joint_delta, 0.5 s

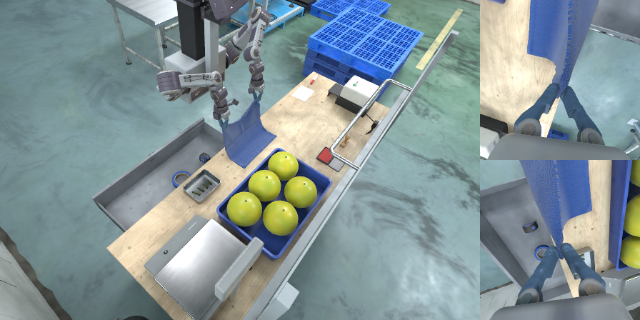R joints 143 32 64 132 65 -25 -83, 316 -147 1110, 19 0 -98, 98 0 19, 4. L joints 155 23 48 131 47 -28 -80, 316 138 1109, 18 0 -98, -98 1 -18, 3. Torso joints 549. Base. Camera 927 -896 2069, -34 52 -79, 78 62 7

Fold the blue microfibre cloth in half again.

R447504510606476566600503 L460501505602472581582497 B500500500
